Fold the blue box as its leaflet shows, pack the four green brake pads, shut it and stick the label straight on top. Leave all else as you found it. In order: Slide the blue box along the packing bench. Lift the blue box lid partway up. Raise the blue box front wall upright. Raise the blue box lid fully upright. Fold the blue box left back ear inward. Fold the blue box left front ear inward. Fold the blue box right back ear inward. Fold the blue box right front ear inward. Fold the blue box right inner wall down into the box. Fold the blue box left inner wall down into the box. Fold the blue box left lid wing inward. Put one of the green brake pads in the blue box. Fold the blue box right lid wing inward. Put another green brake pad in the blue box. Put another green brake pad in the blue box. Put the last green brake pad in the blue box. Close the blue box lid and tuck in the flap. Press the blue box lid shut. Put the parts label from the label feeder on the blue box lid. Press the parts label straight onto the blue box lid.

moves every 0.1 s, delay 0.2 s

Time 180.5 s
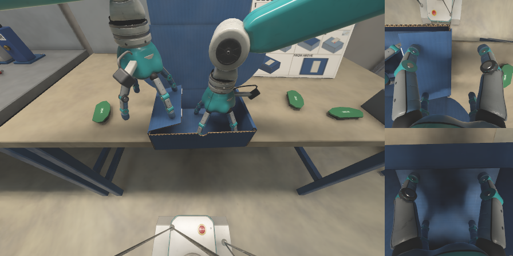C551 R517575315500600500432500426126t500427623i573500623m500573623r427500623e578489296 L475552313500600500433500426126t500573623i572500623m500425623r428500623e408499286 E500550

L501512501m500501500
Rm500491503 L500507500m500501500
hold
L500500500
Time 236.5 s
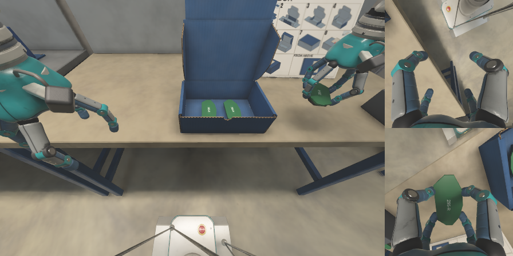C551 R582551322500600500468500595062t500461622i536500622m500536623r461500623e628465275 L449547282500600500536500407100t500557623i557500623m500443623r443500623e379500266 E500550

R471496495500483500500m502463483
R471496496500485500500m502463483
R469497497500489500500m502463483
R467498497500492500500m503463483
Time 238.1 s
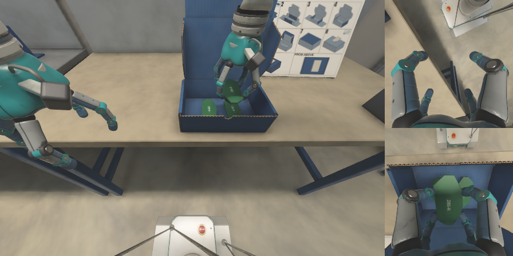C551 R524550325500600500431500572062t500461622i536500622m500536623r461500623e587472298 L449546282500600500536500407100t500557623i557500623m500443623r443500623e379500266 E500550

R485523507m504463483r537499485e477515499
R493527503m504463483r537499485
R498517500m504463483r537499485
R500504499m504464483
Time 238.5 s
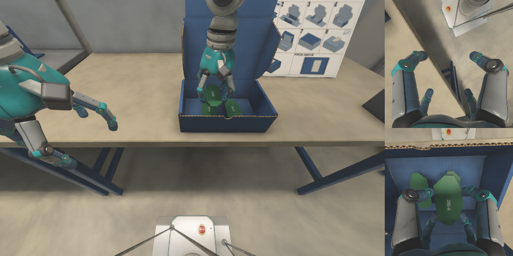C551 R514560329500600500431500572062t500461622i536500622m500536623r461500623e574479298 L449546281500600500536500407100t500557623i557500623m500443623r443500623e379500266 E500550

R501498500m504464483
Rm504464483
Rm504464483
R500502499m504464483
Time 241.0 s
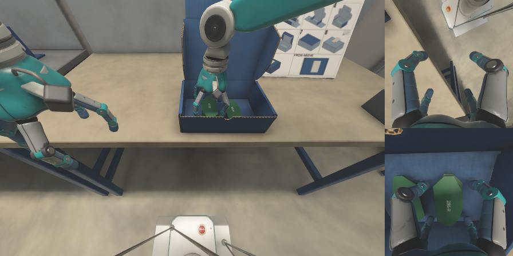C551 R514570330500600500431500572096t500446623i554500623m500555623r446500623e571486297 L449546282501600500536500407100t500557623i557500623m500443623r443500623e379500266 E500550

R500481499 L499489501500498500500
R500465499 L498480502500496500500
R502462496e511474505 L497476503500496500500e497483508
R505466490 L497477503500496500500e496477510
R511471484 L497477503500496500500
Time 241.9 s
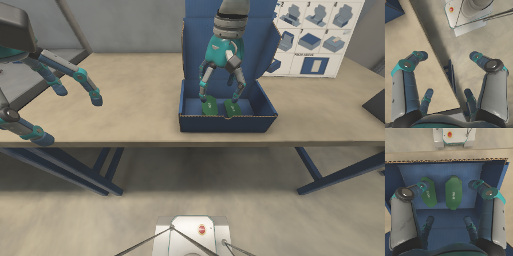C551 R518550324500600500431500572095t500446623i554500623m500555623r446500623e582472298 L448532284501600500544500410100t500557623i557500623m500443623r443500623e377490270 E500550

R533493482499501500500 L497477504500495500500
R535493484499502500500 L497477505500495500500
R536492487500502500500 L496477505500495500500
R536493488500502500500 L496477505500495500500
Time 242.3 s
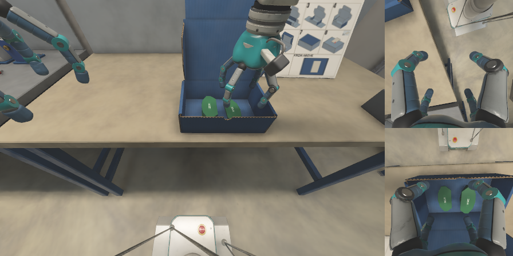C551 R532547315500600500431500572095t500446623i554500623m500555623r446500623e597468295 L446523286501600500550500413100t500557623i557500623m500443623r443500623e376481272 E500550

R535493487500502499500 L495478506500495500500e497478500
R535493486500502499500 L495478506500495500500e497472500
R535493485499502500500 L496477505500496500500
R535494484499502500500e528489477 L497477504500496500500
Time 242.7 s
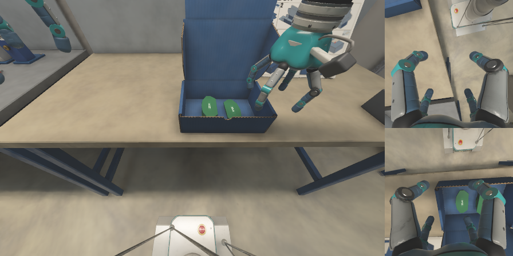C551 R548545310500600500433500574095t500446623i554500623m500555623r446500623e612465288 L444514289501600500557500418100t500557623i557500623m500443623r443500623e375474272 E500550

R534493485500502500500 L496477505500495500500
R534493485500502500500 L495478505500495500500
R532494485 L496479504500495500500
R519496490500501500500 L498486502e499486498
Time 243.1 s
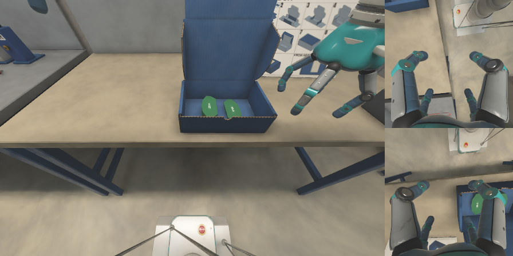C551 R563543304500600500436500577095t500446623i554500623m500555623r446500623e625460278 L443505291501600500562500422100t500557623i557500623m500443623r443500623e374465272 E500550

R506498496
hold
L500499500
hold
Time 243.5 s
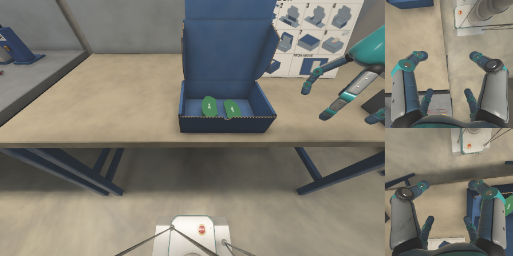C551 R572542300499600500437500578095t500446623i554500623m500555623r446500623e631458271 L442499293501600500566500425100t500557623i557500623m500443623r443500623e374461272 E500550

hold
B500500498
B500500494
B500500486
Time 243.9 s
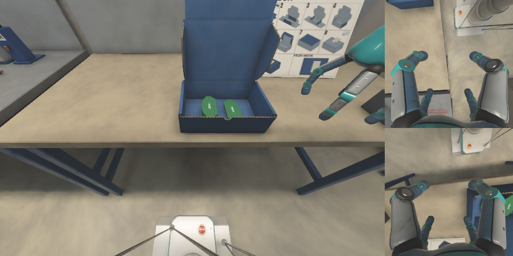C551 R572542300500600500437500578095t500446623i554500623m500555623r446500623e631458271 L442499293501600500566500425100t500557623i557500623m500443623r443500623e374461272 E500550

B500500477
R501498498 B500499469
B500498464
B500497458
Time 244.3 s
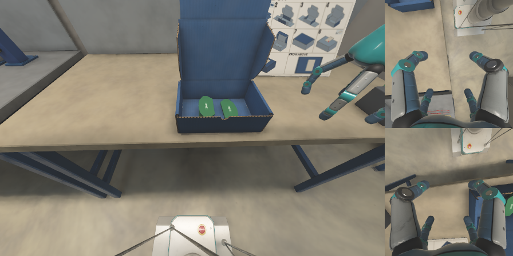C551 R572541300500600500437500578095t500446623i554500623m500555623r446500623e631458270 L442499293501600500566500424100t500557623i557500623m500443623r443500623e374461272 E500550

L501499501 B500496451
R501499499 B500494446
B500493441
B500491437
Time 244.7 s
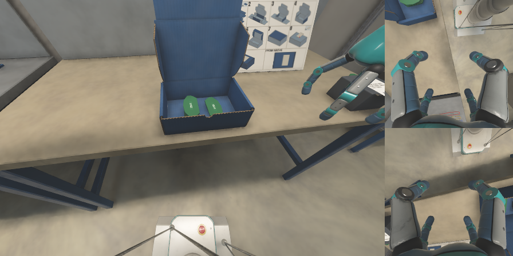C551 R572541300500600500437500578095t500446623i554500623m500555623r446500623e631458271 L442499293501600500566500424100t500557623i557500623m500443623r443500623e374461272 E500550

B500489433
B501487429
B502484425
R501499500 B502482422
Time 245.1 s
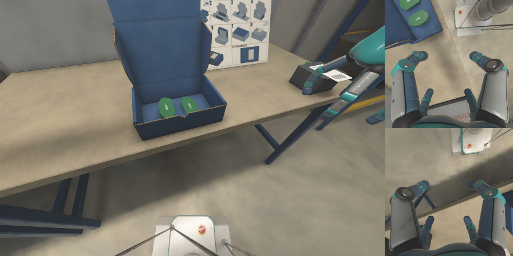C551 R573542300500600500437500578095t500446623i554500623m500555623r446500623e632458270 L442499293501600500566500424100t500557623i557500623m500443623r443500623e374461272 E500550

L501498500 B503480421
R500498499 B503478421
B504475425
B504473425
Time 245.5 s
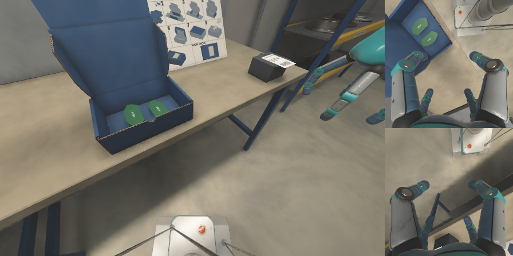C551 R573542300500600500437500578095t500446623i554500623m500555623r446500623e632458270 L442499293501600500566500424100t500557623i557500623m500443623r443500623e374461272 E500550

B504470431
L500499500 B503467437
B502465436
B502463437
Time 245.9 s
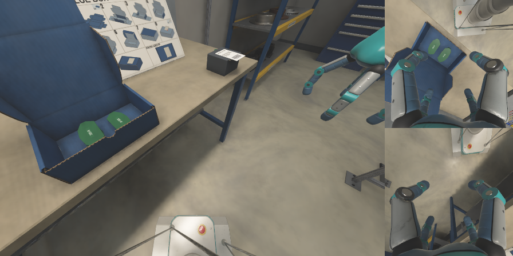C551 R573542300499600500437500578095t500446623i554500623m500555623r446500623e632458270 L442499293501600500566500424100t500557623i557500623m500443623r443500623e374461272 E500550

B502460441
B502458448
B501455455
R500498500 B501453462
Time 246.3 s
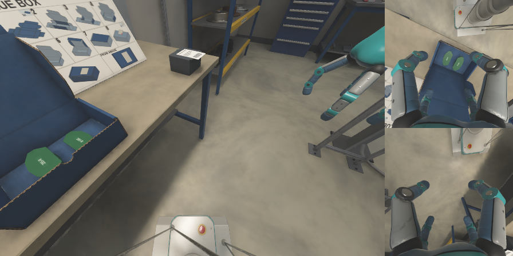C551 R573542300500600500437500578095t500446623i554500623m500555623r446500623e632458270 L442499293501600500566500424100t500557623i557500623m500443623r443500623e374461272 E500550

B500451468
B499449473
B499448475
L500498498 B499446479
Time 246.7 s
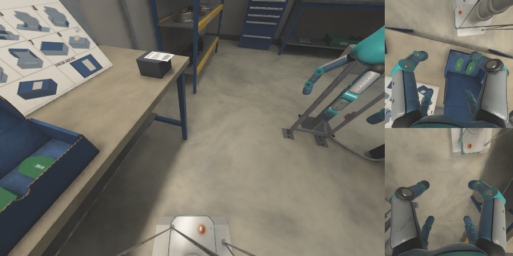C551 R573542300499600500437500578095t500446623i554500623m500555623r446500623e632458270 L442499293501600500566500424100t500557623i557500623m500443623r443500623e374461272 E500550

B498444491
R499499501 B497444497
L498498497 B496443496
B496443496
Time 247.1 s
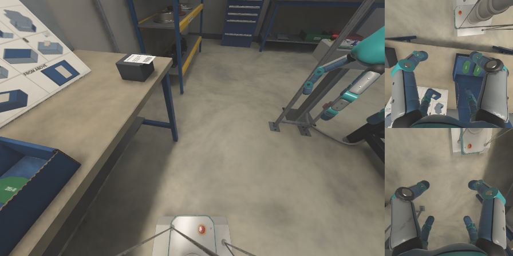C551 R573542300499600500437500578095t500446623i554500623m500555623r446500623e631457270 L442499293500600500566500424100t500557623i557500623m500443623r443500623e374461272 E500550

B501443497
B512443499
B526443513
R499500504 B537444519
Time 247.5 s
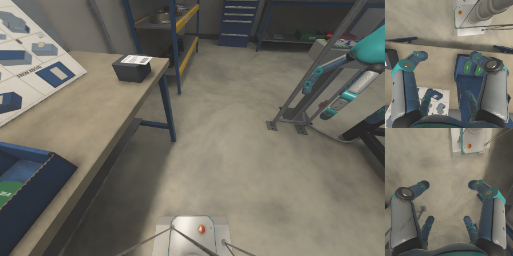C551 R573541300500600500437500578095t500446623i554500623m500555623r446500623e632458271 L442499293501600500566500424100t500557623i557500623m500443623r443500623e374461273 E500550

L499500503 B546446521
B552447522
B556448522
B556449522
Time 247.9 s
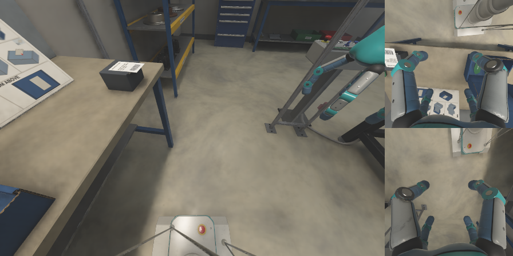C551 R573542300500600500437500578095t500446623i554500623m500555623r446500623e632458270 L442499293501600500566500424100t500557623i557500623m500443623r443500623e374461272 E500550

B552450523
B547450523
B537451523
B525451523
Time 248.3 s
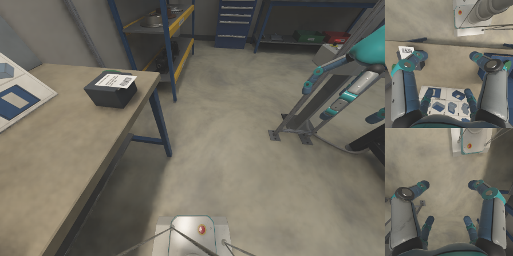C551 R573542300500600500437500578095t500446623i554500623m500555623r446500623e632458270 L442499293501600500566499424100t500557623i557500623m500443623r443500623e374461271 E500550

B512451524
B502451526
B498451531
B495453527
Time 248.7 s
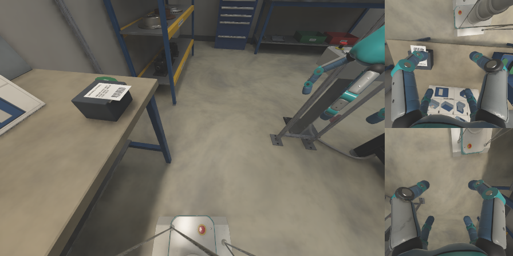C551 R573542300500600499437500578095t500446623i554500623m500555623r446500623e632457269 L442499292501600500566499424100t500557623i557500623m500443623r443500623e374461271 E500550

R499499501 L499500501 B494454521
B494456519
B495456528
B495458535
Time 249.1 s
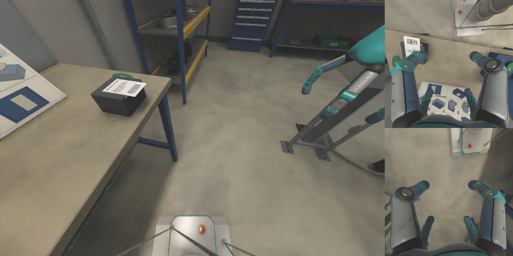C551 R572541300500600500437500578095t500446623i554500623m500555623r446500623e632458270 L442499293501600500566500425100t500557623i557500623m500443623r443500623e374461272 E500550

B495459545
B494460551
R500499500 L500498499 B494462555
L499498498 B494465553
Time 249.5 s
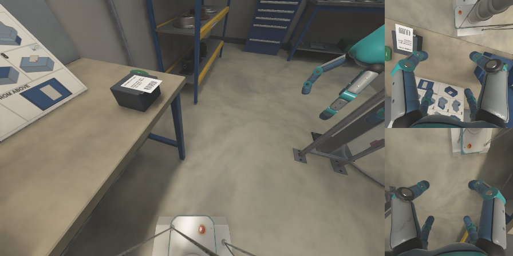C551 R572541300500600500437500578095t500446623i554500623m500555623r446500623e632458271 L442499293501600500566500424100t500557623i557500623m500443623r443500623e374461272 E500550

R500499500 B495468557
B496470564
B496472574
R499498500 B496474578
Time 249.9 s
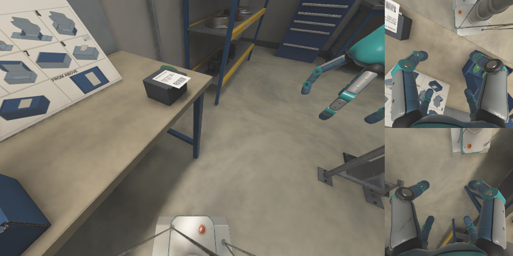C551 R572542300500600500437500578095t500446623i554500623m500555623r446500623e631458271 L442499292501600500566500424100t500557623i557500623m500443623r443500623e374461272 E500550

L499498499 B497477574
B498480576
B498482582
R499498500 B499485585
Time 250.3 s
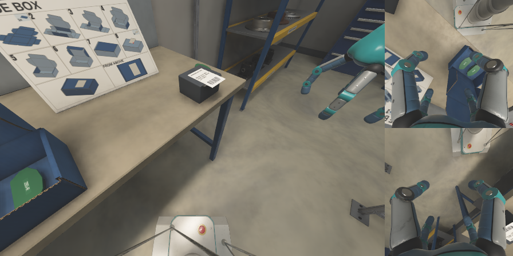C551 R572541300500600500437500578095t500446623i554500623m500555623r446500623e631458271 L441499292501600500566500424100t500557623i557500623m500443623r443500623e374461272 E500550

R499498499 B500488581
R500499500 B500491581
B500493579
L499499499 B501496575
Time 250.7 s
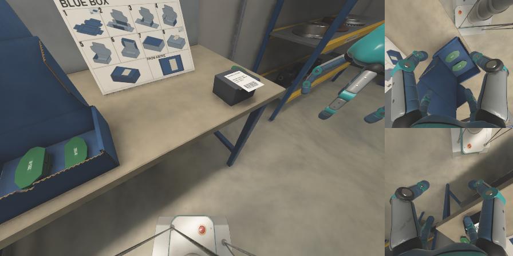C551 R572541300500600500437500578095t500446623i554500623m500555623r446500623e631458271 L441499292501600500566500424100t500557623i557500623m500443623r443500623e374461272 E500550

B502498572
B503500569
B503502566
B503504562
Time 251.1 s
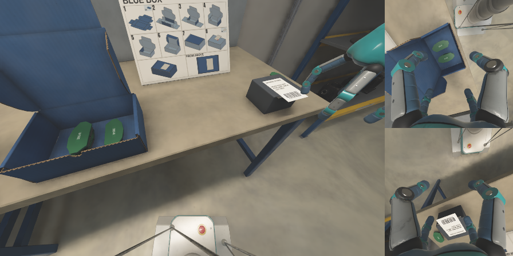C551 R572541300500600500437500578095t500446623i554500623m500555623r446500623e631458271 L441499292501600500566500424100t500557623i557500623m500443623r443500623e373461272 E500550

B502506555
B501508548
B501510541
R500499499 B501511535
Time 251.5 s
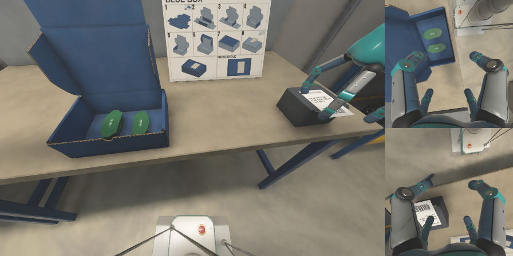C551 R572541300500600500437500578095t500446623i554500623m500555623r446500623e631458271 L441499292501600500566500424100t500557623i557500623m500443623r443500623e373461271 E500550

B501513527
B500514519
L501498500 B499515512
R502498497 L502498499
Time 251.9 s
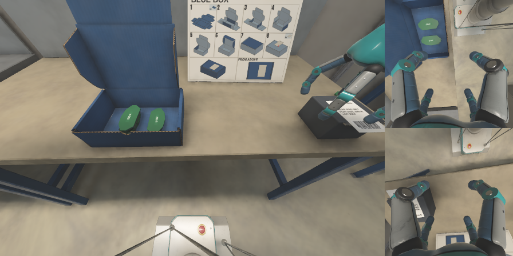C551 R572542300500600500437500578095t500446623i554500623m500555623r446500623e631458271 L441499292501600500566500424100t500557623i557500623m500443623r443500623e373461271 E500550

L501498498
R500498499
hold
hold
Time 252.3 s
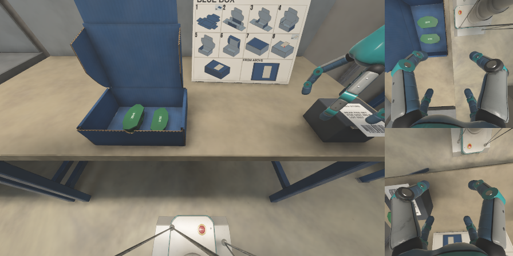C551 R572541300500600500437500578095t500446623i554500623m500555623r446500623e632458271 L442499293501600500566500424100t500557623i557500623m500443623r443500623e374461272 E500550

hold
hold
hold
hold
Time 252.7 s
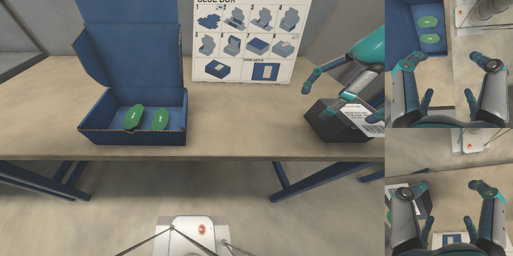C551 R572541300500600500437500578095t500446623i554500623m500555623r446500623e631458270 L442499293501600500566500424100t500557623i557500623m500443623r443500623e374461272 E500550

R515500508 B500500500
R530501516500501500500
R536501519
R536501519500501500500
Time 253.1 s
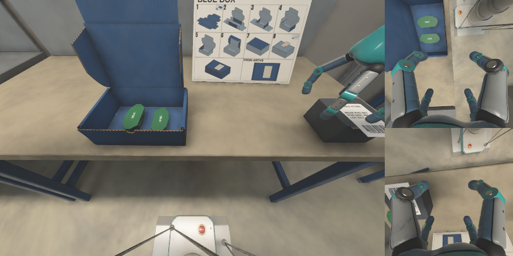C551 R575542302500600500437500578095t500446623i554500623m500555623r446500623e632458269 L442499293501600500566500424100t500557623i557500623m500443623r443500623e374461272 E500550

R534501518
R534501518501501500500
R535501519
R535501519500501500500
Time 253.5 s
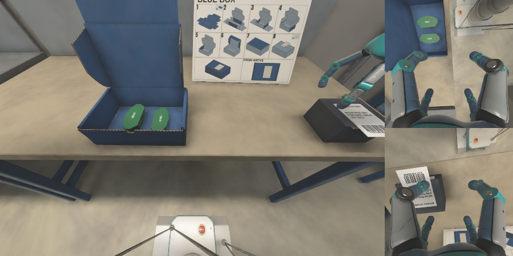C551 R590543310499600499438500579095t500446623i554500623m500555623r446500623e636457264 L442499293501600500566500424100t500557623i557500623m500443623r443500623e374461272 E500550

R535501519
R535501519500501500500e499501502
R535502519
R535502519501501499500
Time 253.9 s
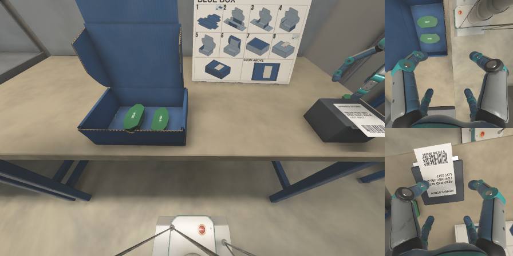C551 R606544320499600500439500579095t500446623i554500623m500555623r446500623e637458262 L442499293501600500566500424100t500557623i557500623m500443623r443500623e374461272 E500550

R534504517 L500499499
R534506517501500500500
R535508517502500501500
R536508516
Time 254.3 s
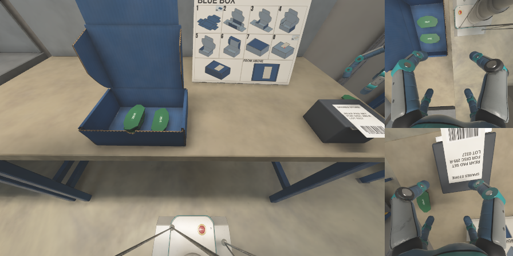C551 R621547328500600500440500580095t500446623i554500623m500555623r446500623e636462264 L442500293501600500566500424100t500557623i557500623m500443623r443500623e374461272 E500550

R535508516502500500500
R533510516502500500500
R525519513
R517527509
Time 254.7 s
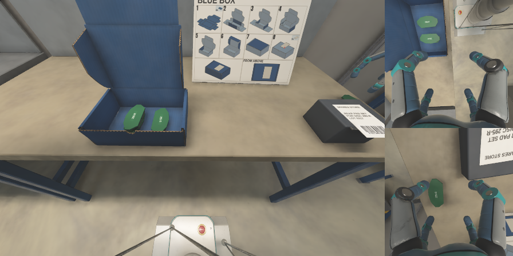C551 R637551336498600502440497580095t500446623i554500623m500555623r446500623e633469269 L442500293501600500566500424100t500557623i557500623m500443623r443500623e374461272 E500550

R509519504
hold
hold
hold
